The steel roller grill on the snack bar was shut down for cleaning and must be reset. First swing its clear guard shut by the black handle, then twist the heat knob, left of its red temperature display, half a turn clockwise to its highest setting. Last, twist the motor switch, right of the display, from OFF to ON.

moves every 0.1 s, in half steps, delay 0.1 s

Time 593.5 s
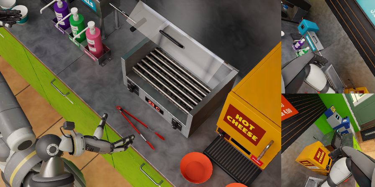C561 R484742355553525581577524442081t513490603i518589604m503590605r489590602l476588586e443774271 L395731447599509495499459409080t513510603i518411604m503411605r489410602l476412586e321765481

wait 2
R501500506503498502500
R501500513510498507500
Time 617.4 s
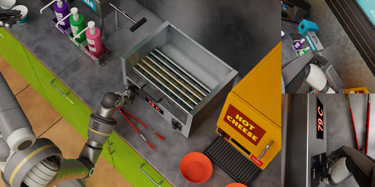C561 R485877465517528595534589468026t513519605i519558606m503557605r490551602l477553592e437880370 L395731447599509495499459409080t513510603i518411604m503411605r489410602l476412586e321765482

hold
Rt503511498
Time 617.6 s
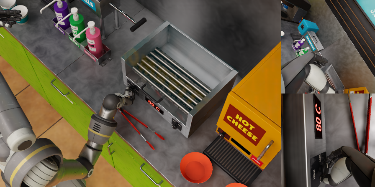C561 R485877466517527595532590469026t512519604i519558605m503558605r490551602l477553592e436880370 L395731447599509495499459409080t513510603i518411604m503411605r489410602l476412586e321765482

R500500500t504514497i499492498m500497499
Rt503512497i499493498
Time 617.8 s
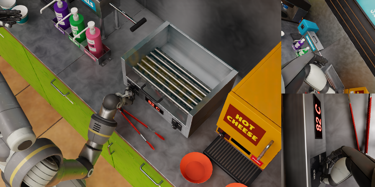C561 R485877466517527595532590469026t512519604i519558605m503558605r490551602l477553592e436880370 L395731447599509495499459409080t513510603i518411604m503411605r489410602l476412586e321765482

Rt501504500i500498500m500499500
Rt500499500i500501500m500501500
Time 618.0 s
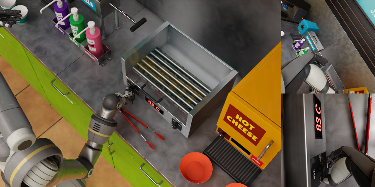C561 R485877466517527595532590469026t512519604i519558605m503558605r490551602l477553592e436880370 L395731447599509495499459409080t513510603i518411604m503411605r489410602l476412586e321765482

Rt500499500r500501500l500501500
Rt500499500i500501500m500501500r500502500l500502500
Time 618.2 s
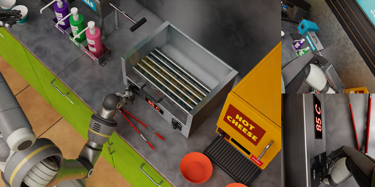C561 R485877465517527595532590469029t512518605i519559606m503558605r490552602l477553592e436880370 L395731447599509495499459409080t513510603i518411604m503411605r489410602l476412586e321765482

R497500498t500499500i500501500m500501500
R495500494t501497500i500503500m500503500r500504500l500504500
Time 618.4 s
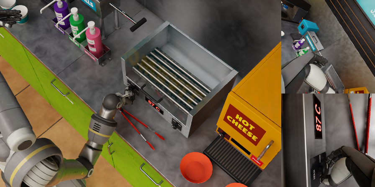C561 R485877465517527595532590469030t512517605i519560606m503559605r490553602l478555592e436880370 L395731447599509495499459409080t513510603i518411604m503411605r489410602l476412586e321765482

R495494487498500499500t501494500i499507500m500507500r500509500l500509500e505502489
R497488480495500494500t501492500i499511499m500510500r500511500l500513500
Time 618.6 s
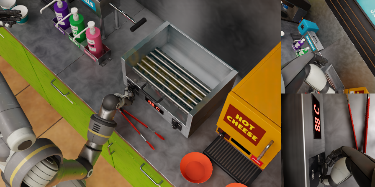C561 R484877464517527595532589468035t512515605i519563606m503562605r490557602l478559592e436880369 L395731447599509495499459409080t513510603i518411604m503411605r489410602l476412586e321765482

R501480471488498486500i499508500r500514500l500514500
R502470465481498479500
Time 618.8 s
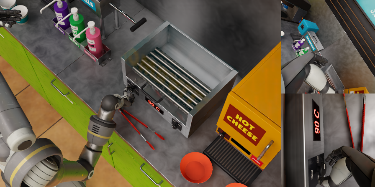C561 R484876462518529594535588466045t513511605i518569605m503567605r489563602l477566592e437880368 L395731447599509495499459409080t513510603i518411604m503411605r489410602l476412586e321765481

R512466462476500476500m501502500
R520468461472500473500i500499500
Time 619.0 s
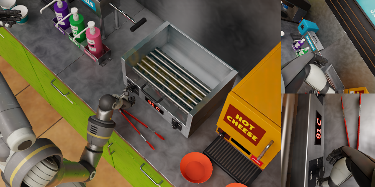C561 R485872458520535591542581459049t513509605i518571606m503569605r489570602l477572592e439880367 L395731447599509495499459409080t513510603i518411604m503411605r489410602l476412586e321765482

R527472458473500472500l499500500e544488487
R532476459473500472500e545486481
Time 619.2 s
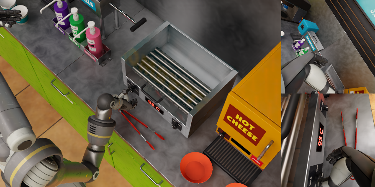C561 R488868452525544586552569450049t513508605i518570605m504570605r489570602l477573592e445878365 L395731447599509495499459409080t513510603i518411604m503411605r489410602l476412586e321765482

R533482460472500473500e541486480
R535484461475500473500e539484479
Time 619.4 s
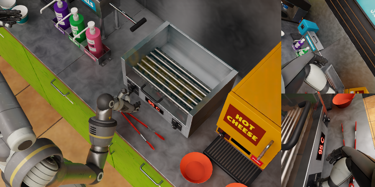C561 R492866447530550581559558443049t513508605i518570605m504570605r489570602l477572592e449877363 L395731447599509495499459409080t513510603i518411604m503411605r489410602l476412586e321765481

R535488461473500472500
R538490460472500473500
